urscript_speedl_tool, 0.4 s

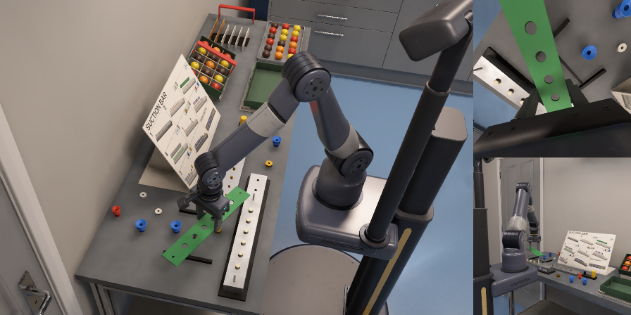R -31 1107 843, -1 100 0, -79 -1 62, 55. Base. Camera 1213, 3 71 71, 100 -5 0

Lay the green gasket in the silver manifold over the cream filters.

speedl(in_tool([-0.159, -0.046, -0.005, 0.00, 0.00, -0.85]), a=5)
rq_move(150)
set_base([0.000, 0.000, 0.000])
